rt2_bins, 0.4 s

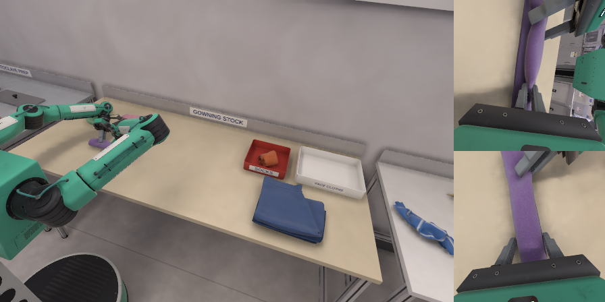R 631 -38 25, 20 36 -91, 98 -3 20, 58. L 649 101 32, -76 -33 -57, -61 3 79, 9. Base. Camera -236 -860 901, 76 18 -62, 29 -96 7

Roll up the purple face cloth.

0 128 128 127 128 128 128 127 128 128 128 128 128 128 238 128 128 128
